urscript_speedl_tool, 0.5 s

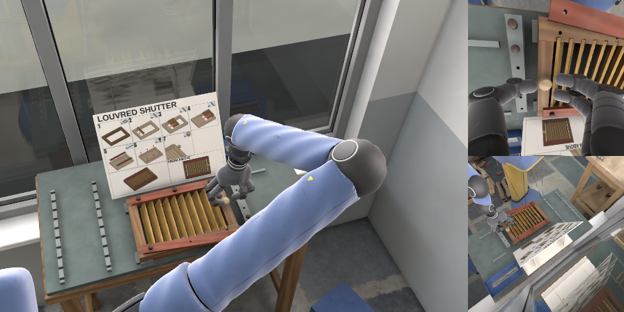R 18 1295 980, -14 99 -1, -94 -14 -31, 28, tips 0 -26 159, 15 25 160, -15 24 160. Base. Camera 1386, 2 74 67, 100 -3 0

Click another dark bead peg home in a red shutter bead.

speedl(in_tool([0.084, -0.108, 0.028, -0.01, 0.02, 0.00]), a=5)
rq_move(209)
set_thumb([0.000, 0.000, 0.000])
set_index([0.000, 0.000, 0.000])
set_middle([0.000, 0.000, 0.000])
set_base([0.000, 0.000, 0.000])
